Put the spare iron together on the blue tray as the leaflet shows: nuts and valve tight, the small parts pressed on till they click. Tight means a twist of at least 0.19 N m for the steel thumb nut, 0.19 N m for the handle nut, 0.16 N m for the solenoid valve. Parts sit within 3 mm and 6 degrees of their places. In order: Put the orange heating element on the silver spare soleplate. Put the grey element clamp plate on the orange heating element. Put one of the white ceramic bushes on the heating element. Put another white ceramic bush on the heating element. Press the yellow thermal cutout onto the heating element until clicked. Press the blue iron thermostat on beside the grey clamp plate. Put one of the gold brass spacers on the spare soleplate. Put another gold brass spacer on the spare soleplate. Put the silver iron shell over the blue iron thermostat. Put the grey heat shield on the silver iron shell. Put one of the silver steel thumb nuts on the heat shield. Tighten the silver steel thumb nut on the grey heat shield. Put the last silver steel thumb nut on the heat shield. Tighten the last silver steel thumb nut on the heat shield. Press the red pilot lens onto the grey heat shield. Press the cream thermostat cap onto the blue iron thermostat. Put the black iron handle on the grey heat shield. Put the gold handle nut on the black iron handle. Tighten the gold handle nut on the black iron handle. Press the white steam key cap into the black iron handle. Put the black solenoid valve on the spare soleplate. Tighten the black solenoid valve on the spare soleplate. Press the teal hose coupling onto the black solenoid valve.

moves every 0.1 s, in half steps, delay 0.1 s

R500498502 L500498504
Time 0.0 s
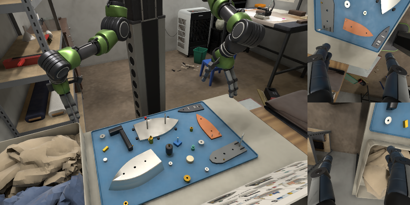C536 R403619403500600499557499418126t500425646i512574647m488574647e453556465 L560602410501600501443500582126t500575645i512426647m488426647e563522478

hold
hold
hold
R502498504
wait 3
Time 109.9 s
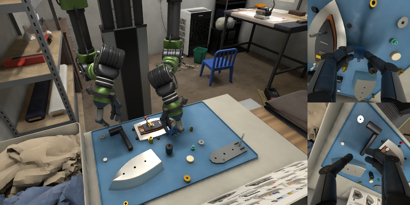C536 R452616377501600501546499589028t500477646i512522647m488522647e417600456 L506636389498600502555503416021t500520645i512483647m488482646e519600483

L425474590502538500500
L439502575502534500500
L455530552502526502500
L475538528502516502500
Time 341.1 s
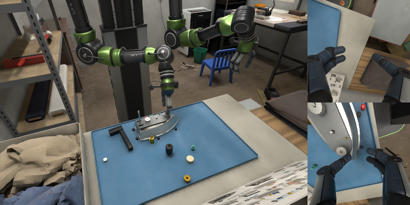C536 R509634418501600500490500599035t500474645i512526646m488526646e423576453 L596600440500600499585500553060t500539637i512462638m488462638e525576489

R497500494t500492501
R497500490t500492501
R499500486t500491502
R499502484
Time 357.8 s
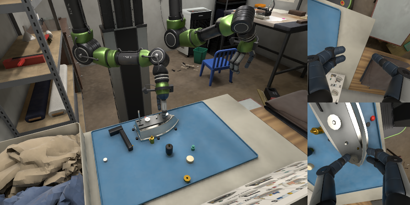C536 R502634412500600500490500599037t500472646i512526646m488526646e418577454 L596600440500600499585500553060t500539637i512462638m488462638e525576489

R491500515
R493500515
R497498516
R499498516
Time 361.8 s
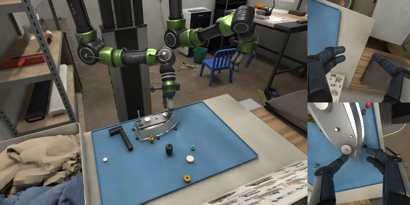C536 R510634414500600500490500599040t500469646i512526646m488526646e425576452 L596600440500600499585500553060t500539637i512462638m488462638e525576489

R483500470t500504499
R471500469t500503500
R470500473
R480502476
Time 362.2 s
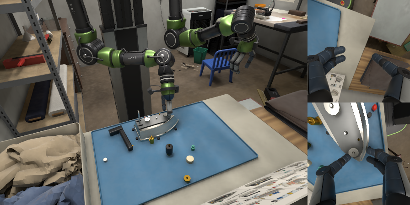C536 R506635409501600501490499599036t500473646i512526646m488526646e423576453 L596600440500600499585500553060t500539637i512462638m488462638e525576489

R494500481
hold
hold
hold
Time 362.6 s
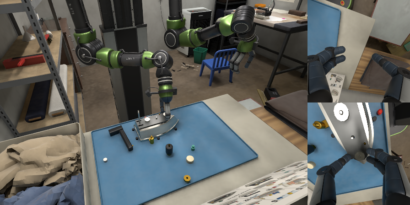C536 R506635407500600501490499599036t500473646i512526646m488526646e423576452 L596600440500600499585500553060t500539637i512462638m488462638e525576489

hold
R498498502500472498500t500504500i500497500m500496500
R498498502500448498500t500505500i500496500m500495500
R498500504500450500500
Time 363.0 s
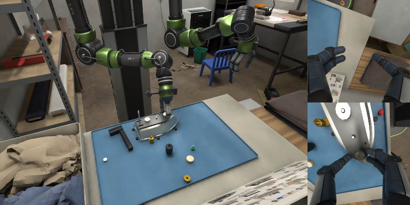C536 R506635407501600501472499596029t500477646i512524646m488522646e421577453 L596600440500600499585500553060t500539637i512462638m488462638e525576489

R498502504t500502499i500499500m500499500
Rt500508498i500495499m500495499
Rt500502500i500499500m500499500
Rt500505499i500497500m500496499
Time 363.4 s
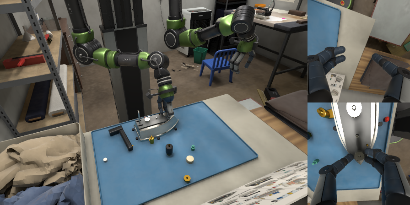C536 R506635407500600501465499594022t500481645i512521646m488519646e420577454 L596600440500600499585500553060t500539637i512462638m488462638e525576489

Rt500496501i500500501m500502501
hold
hold
Rm500501500
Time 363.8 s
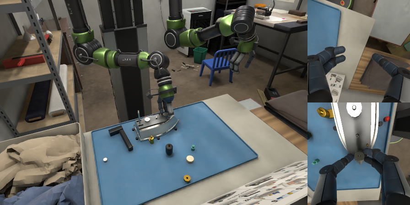C536 R506635407500600501465499594026t500478645i512521647m488521646e420577454 L596600440500600499585500553060t500539637i512462638m488462638e525576489

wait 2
Rt500503499i500497499m500497499
R498498502498498500500t500511496i500491497m500491497
Rt500519492i500486495m500486495
Rt500500501i500500501m500500501
Rt500500501i500500501m500502501
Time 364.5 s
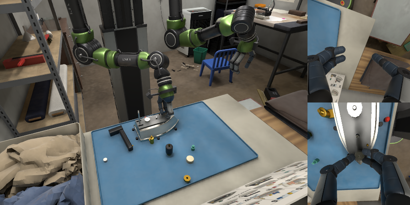C536 R506635407500600500465500594015t500483643i512516645m488514645e419577454 L596600440500600499585500553060t500539637i512462638m488462638e525576489

Rt500506499i500495499m500498500
Rt500510496i500492497m500494498
Rt500510496m500493498
Rt500517492i500487495m500489496
Rt500519491i500485494m500487495
Rt500521490i500483493m500486494
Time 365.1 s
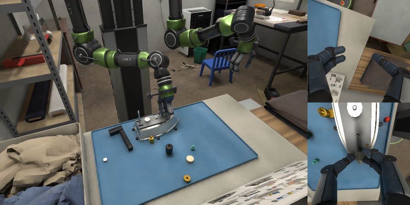C536 R506635407500600500465500594012t500484644i512516645m488512645e419577454 L596600440500600499585500553060t500539637i512462638m488462638e525576489

Rt500520491m500487495
hold
R496498502i500483493
hold
R496498502500504500500
R496498502500526500500
R496498502500552500500
R494498501500570500500
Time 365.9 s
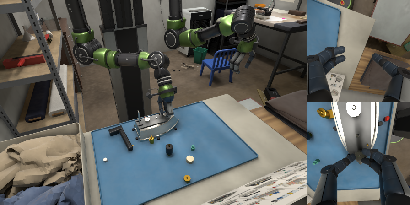C536 R506635407500600500472500596012t500484644i512515645m488512645e421577453 L596600440500600499585500553060t500539637i512462638m488462638e525576489

R496498502500576500500
R496498504500578500500
R498498504500578500500
R498498504500578500500i500487495m500486494
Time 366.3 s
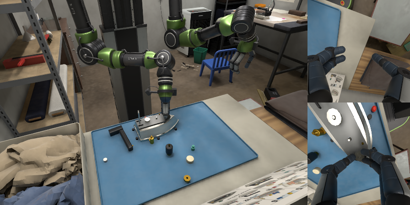C536 R506635407501600500517499599011t500485643i512512645m488514645e428576451 L596600440500600499585500553060t500539637i512462638m488462638e525576489

R498498504500576500500
R498498504500562500500
R498498502500494500500
Ri500488495m500484493
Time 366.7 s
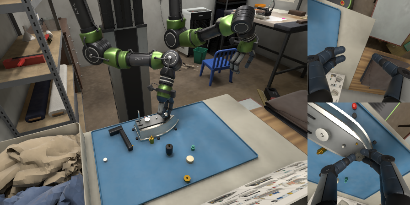C536 R506635407501600500555499584012t500485643i512512645m488515646e433575449 L596600440500600499585500553060t500539637i512462638m488462638e525576489

R500498502500474500500
hold
hold
R498500502500518500500
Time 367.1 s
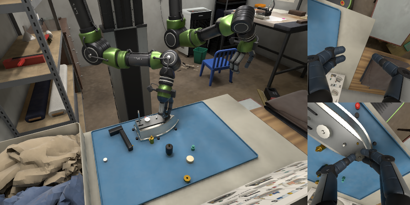C536 R506635407501600500542499591011t500485643i512512645m488514645e431576450 L596600440500600499585500553060t500539637i512462638m488462638e525576489

R498500502500534500500
R498500502500534500500
hold
hold
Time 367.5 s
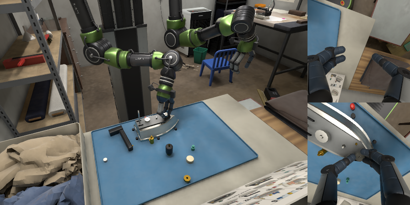C536 R506635407501600500556499583012t500485643i512512645m488515645e433575449 L596600440500600499585500553060t500539637i512462638m488462638e525576489

hold
R498500502500522500500
R498500502500540500500
R500500502500538500500
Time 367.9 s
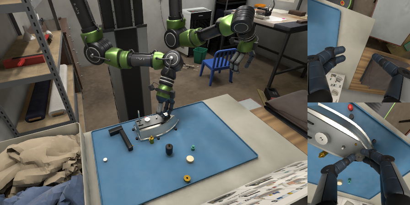C536 R505635407501600500564499576011t500485643i512510645m488516645e435575448 L596600440500600499585500553060t500539637i512462638m488462638e525576489

Ri500491495m500481492
hold
hold
R498500500i500493497m500480492
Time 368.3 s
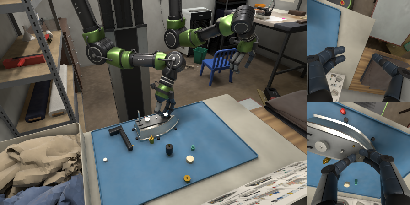C536 R505635408501600500571499570010t500486643i512509644m488517645e436575448 L596600440500600499585500553060t500539637i512462638m488462638e525576489

hold
hold
hold
R498498502
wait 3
Rt500517492i500494498
Rt500509497i500497499m500490497
Rt500499500i500501500m500500501
Rt500498500i500502500m500501500
Rt500498500i500503500m500502500
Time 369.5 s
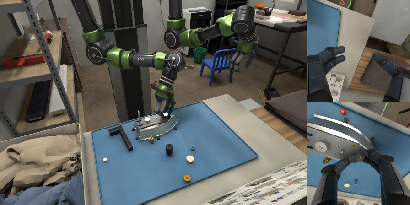C536 R505635408501600500571499570015t500483644i512512644m488519646e436575448 L596600440500600499585500553060t500539637i512462638m488462638e525576489

hold
R498500500i500503500
hold
Ri500503500
Rt500498501i500504501
Ri500504501
Rt500497501i500504501
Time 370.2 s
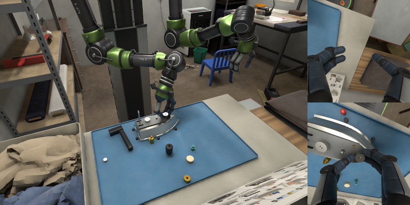C536 R505635408501600500571499570020t500481644i512517645m488520646e436575448 L596600440500600499585500553060t500539637i512462638m488462638e525576489

Ri500503501m500501500
R502498500i500503501
R506498499t500498500i500502501
R510496499500474500500t500498501i500502501
R506498499500432500500
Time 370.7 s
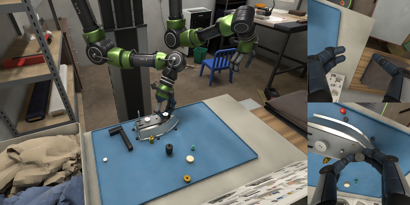C536 R506635407501600500569499572024t500479645i512520646m488521646e437575448 L596600440500600499585500553060t500539637i512462638m488462638e525576489

R502498500500396500500
R498498500498378500500
R498498502498374498500
R498500500498372498500
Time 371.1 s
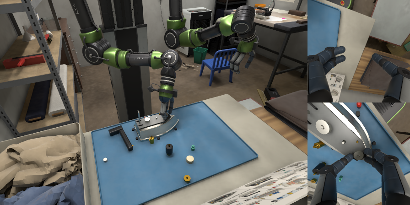C536 R507635407500600501519499598025t500478646i512520646m488521646e427576451 L596600440500600499585500553060t500539637i512462638m488462638e525576489

R498500500498400498500
R498502498498440498500
hold
hold
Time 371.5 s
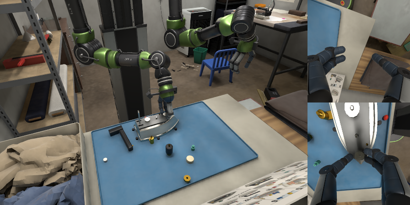C536 R506635407500600501464499593025t500478646i512521646m488521646e420577453 L596600440500600499585500553060t500539637i512462638m488462638e525576489

hold
hold
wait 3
R498500502t500502499i500499500
R498498502t500509497i500494498m500495498
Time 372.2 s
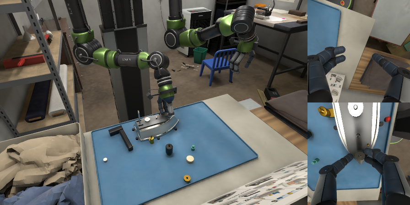C536 R506635407501600501464499593024t500479645i512520646m488521646e420577454 L596600440500600499585500553060t500539637i512462638m488462638e525576489

Rt500516494i500489497m500489497
R498498502t500519492i500485495m500485495
Rt500512495i500489496m500491497
Rt500506498i500492498m500497500
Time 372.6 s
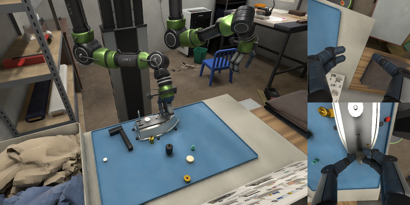C536 R506635407501600501464500593014t500485643i512517646m488515645e419577454 L596600440500600499585500553060t500539637i512462638m488462638e525576489

Rt500503500i500495499m500500501
Rt500502500i500496499
Rt500502500i500496499m500501500
Rt500506498i500494498m500497499
Rt500512495i500489496m500493497
Rt500514494i500488496m500492497
Ri500487496m500491497
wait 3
R498498502500528500500
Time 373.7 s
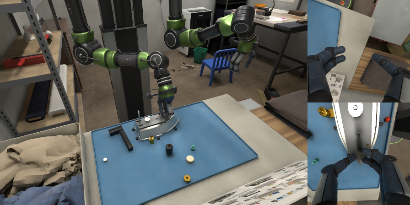C536 R506635407501600501465499594013t500485644i512516646m488514645e419577454 L596600440500600499585500553060t500539637i512462638m488462638e525576489

R498498502500554500500
R498498502500572500500t500514494i500487495m500491497
R498500502498576500500t500517493i500486495m500489496
R496500502498578500500t500519491i500483493m500487495
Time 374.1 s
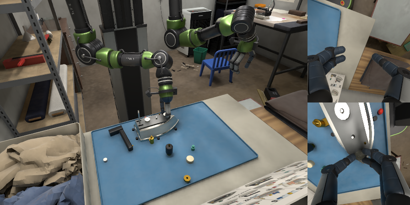C536 R507635407501600500505500600011t500485644i512517646m488510644e425576452 L596600440500600499585500553060t500539637i512462638m488462638e525576489

R494500503500580500500t500520490i500482492m500491496
R494500503500580500500i500481492m500495498
R496498502500498500500t500520491
hold
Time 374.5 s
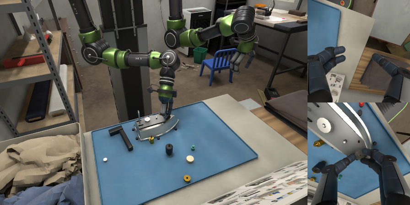C536 R506635407502600500530499595011t500485644i512516646m488511644e430576450 L596600440500600499585500553060t500539637i512462638m488462638e525576489

Rm500491497
hold
hold
R498498502500508500500
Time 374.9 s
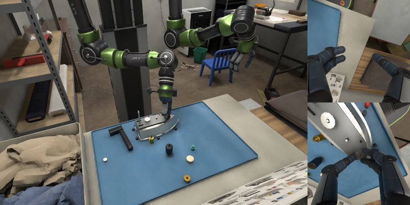C536 R507635407502600500522500597011t500485644i512517646m488510644e428576451 L596600440500600499585500553060t500539637i512462638m488462638e525576489

R498498504500516500500
R500498504500524500500
R500498502500524500500
R500498502500518500500
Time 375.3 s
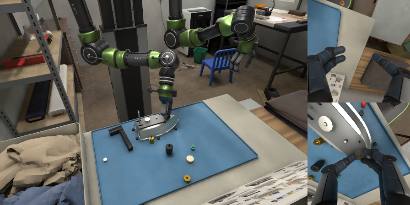C536 R507635407502600500534500594011t500485644i512516646m488511644e430576450 L596600440500600499585500553060t500539637i512462638m488462638e525576489

hold
hold
hold
R500498502498512500500
R500498502498524500500
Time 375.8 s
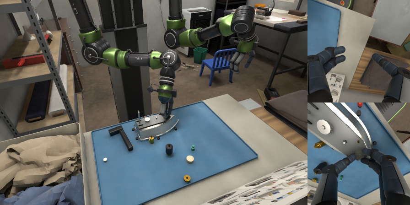C536 R506635407502600500539500592011t500485644i512516646m488511644e431576450 L596600440500600499585500553060t500539637i512462638m488462638e525576489

R500498502500532500500
R500498502500534500500
R500498502500534500500
R500498502500534500500
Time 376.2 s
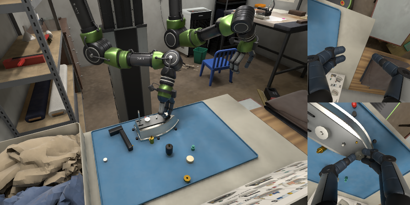C536 R506635407501600499553500585012t500485644i512516646m488512645e434575449 L596600440500600499585500553060t500539637i512462638m488462638e525576489

R502500502500534500500
R502500502500532500500
R500500502500524500500
Rt500520490m500495498
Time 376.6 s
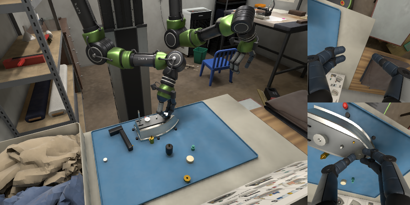C536 R507635407501600499568500573010t500485644i512516646m488508644e437574448 L596600440500600499585500553060t500539637i512462638m488462638e525576489

hold
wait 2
R498498502i500480491m500497498
hold
hold
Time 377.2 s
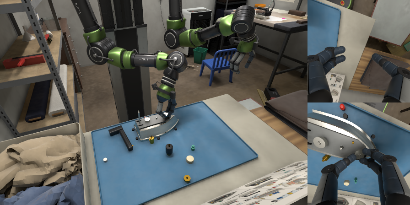C536 R507635406501600499571500571010t500486643i512517646m488509643e437574448 L596600440500600499585500553060t500539637i512462638m488462638e525576489

hold
R498498502
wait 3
Rt500514494i500485494m500497499
Rt500504499i500495499m500499500
Rt500499500i500501500m500501500
Rt500498500i500502500m500502500
Rt500498500i500502500m500503500
hold
Ri500501500
Rt500500499
Rm500501500
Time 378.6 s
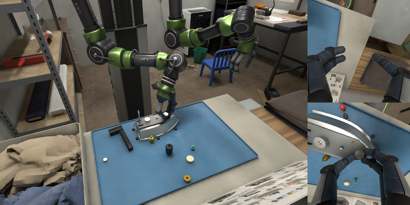C536 R507635406501600499571500570017t500482643i512520646m488513644e437574448 L596600440500600499585500553060t500539637i512462638m488462638e525576489

Rt500500499
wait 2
R498500504500486500500
R500500504500470500500
R500498504500460500500
R498498502500458498500t500500501m500502500
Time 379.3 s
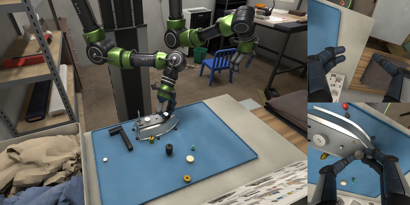C536 R507635407501600499558500581017t500482643i512520646m488513644e435575448 L596600440500600499585500553060t500539637i512462638m488462638e525576489

R498498502500458498500
R498498502500458498500t500501501
R498500502498458500500t500501500
R498500502498458500500
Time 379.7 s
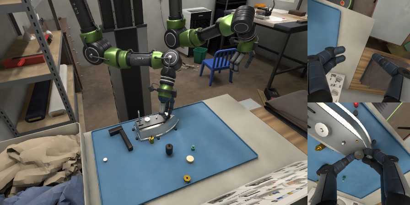C536 R507635407502600500536500593018t500482644i512520646m488515644e431576450 L596600440500600499585500553060t500539637i512462638m488462638e525576489

R498500500498458500500
R498500500500458500500
R498500500500458500500
R498500502500458498500
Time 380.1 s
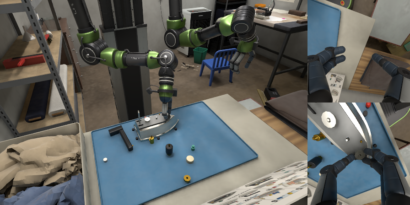C536 R507635407501600500510500599018t500483644i512520646m488515644e427576451 L596600440500600499585500553060t500539637i512462638m488462638e525576489

R498500502500458498500
R498498502500458498500t500499500m500501501
R498498500500458500500m500502501
R496498500500458500500t500498501m500503501
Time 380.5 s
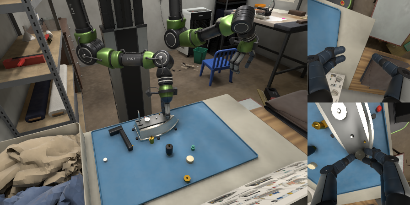C536 R507635407502600501488500599019t500482644i512521646m488515645e423576453 L596600440500600499585500553060t500539637i512462638m488462638e525576489

R498498500498458500500t500497501m500504501
R498500502498460498500m500503501
R498500502500472500500
R498500502
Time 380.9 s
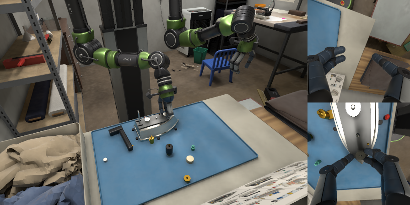C536 R506635407501600501465500594024t500479645i512521647m488519646e419577454 L596600440500600499585500553060t500539637i512462638m488462638e525576489

R498500502500496502500
Rm500501501
hold
hold
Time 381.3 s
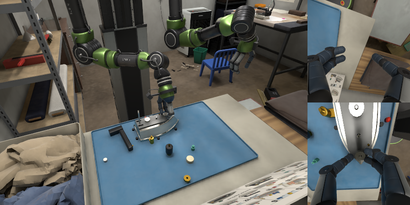C536 R506635407500600501463500593025t500478646i512521646m488520646e419577454 L596600440500600499585500553060t500539637i512462638m488462638e525576489

Rt500499501m500501500
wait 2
R498500502t500502500i500499500m500498500
R498500504t500508497i500494498m500494498
Rt500514495i500489497m500489497
Rt500514495i500489497m500489497
Rt500506498i500494499m500496499
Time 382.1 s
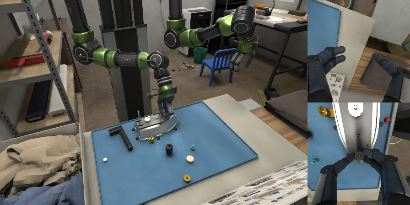C536 R506635407500600501463500593014t500484644i512517645m488514645e419577454 L596600440500600499585500553060t500539637i512462638m488462638e525576489

Rt500503499i500496499m500499500
Rt500500501i500498500m500501501
Rt500501500i500497499
Rt500507498i500493498m500496499
Rt500514494i500489496m500491496
Rt500515494i500488496m500490496
Ri500487496
Rm500491497
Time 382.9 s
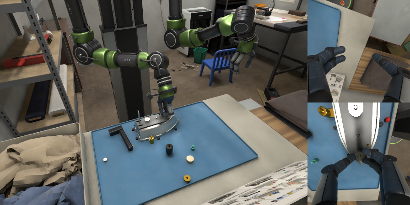C536 R506635407500600501463500593011t500486644i512515646m488513645e419577454 L596600440500600499585500553060t500539637i512462638m488462638e525576489

hold
Rt500513495i500488496m500491497
Rt500516493i500486494m500489496
Rt500513495i500488496m500491497
R498500502500506500500
R498500502500526500500t500515493i500486495m500489496
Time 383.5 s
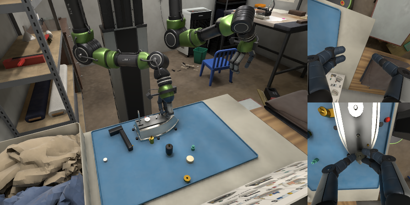C536 R506635407500600501464500593012t500486644i512516646m488513645e419577454 L596600440500600499585500553060t500539637i512462638m488462638e525576489

R498502502500552500500t500518491i500484493m500487494
R498502502500570500500t500520490i500483493m500485494
R500500502500574500500
R500498502500498500500m500484493
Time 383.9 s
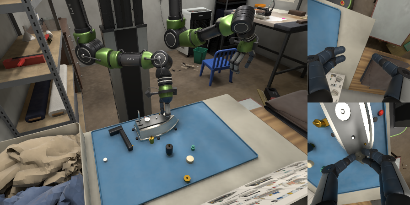C536 R506635407501600501498499600012t500485644i512514646m488514646e424576452 L596600440500600499585500553060t500539637i512462638m488462638e525576489

hold
hold
hold
R498500502
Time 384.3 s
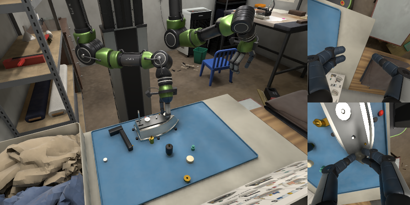C536 R506635407500600501486499599011t500485644i512515646m488513645e422576453 L596600440500600499585500553060t500539637i512462638m488462638e525576489

hold
R498500502500506500500
R498498502500516500500t500514494i500489495m500490496
R498500502500524500500m500489496
R498500504500528500500t500517492i500487494m500487495
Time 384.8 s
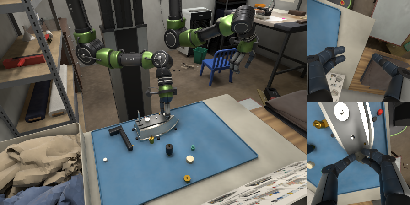C536 R506635407500600501495499600012t500485644i512515646m488514645e423576452 L596600440500600499585500553060t500539637i512462638m488462638e525576489

R498500504498522500500t500519491i500485494m500485494
Rt500521490i500484494m500484493
hold
Ri500485494
